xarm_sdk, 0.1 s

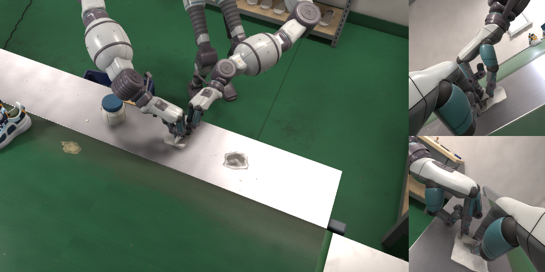R 843 -512 831, 26 21 -94, 73 60 33, 0, tips 21 46 154, 25 66 156, 9 55 79. L 836 -466 822, 45 -47 -76, -53 55 -65, 0, tips 30 -54 100, 26 -60 154, 8 -54 93. Camera 1678 -797 1997, -55 25 -80, 37 93 4
right.set_servo_cartesian([843.4, -512.2, 830.5, 160.8, 0.1, 129.4])
right.set_gripper_position(0)
right.move_thumb(20.7, 46.4, 153.7)
right.move_index(24.7, 66.4, 155.5)
right.move_middle(8.7, 55.3, 79.5)
left.set_servo_cartesian([836.2, -466.3, 821.7, -139.6, -0.3, -136.1])
left.set_gripper_position(0)
left.move_thumb(30.0, -54.4, 99.8)
left.move_index(25.9, -59.9, 153.7)
left.move_middle(8.4, -54.0, 93.3)

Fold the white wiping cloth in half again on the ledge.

right.set_servo_cartesian([843.4, -512.3, 830.4, 161.6, 0.5, 129.4])
right.set_gripper_position(86)
right.move_thumb(21.8, 33.8, 153.1)
right.move_index(22.7, 83.0, 155.5)
right.move_middle(8.8, 54.7, 88.4)
left.set_servo_cartesian([836.3, -466.3, 820.7, -139.7, -0.3, -136.1])
left.move_thumb(30.2, -54.9, 100.4)
left.move_index(26.0, -58.6, 153.7)
left.move_middle(9.2, -54.8, 93.1)
